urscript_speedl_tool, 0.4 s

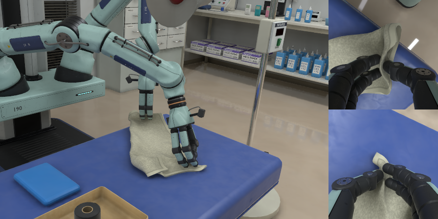R 124 542 965, 30 88 -37, -47 -20 -86, 0, tips 0 -10 177, 15 8 179, -15 15 177. L -37 520 1287, 4 100 -4, 4 3 100, 0, tips 0 10 175, 15 -13 178, -15 -13 178. Camera 569, 2 36 93, 100 -7 0

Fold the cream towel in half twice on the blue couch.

speedl(in_tool([-0.016, 0.040, -0.077, 0.30, 0.05, 0.21]), a=5) # right
rq_move(254) # right
set_thumb([0.000, 0.000, 0.000]) # right
set_index([0.000, 0.000, 0.000]) # right
set_middle([0.000, 0.000, 0.000]) # right
speedl(in_tool([-0.012, 0.001, -0.040, 0.08, -0.05, 0.16]), a=5) # left
rq_move(255) # left
set_thumb([0.000, 0.000, 0.000]) # left
set_index([0.000, 0.000, 0.000]) # left
set_middle([0.000, 0.000, 0.000]) # left
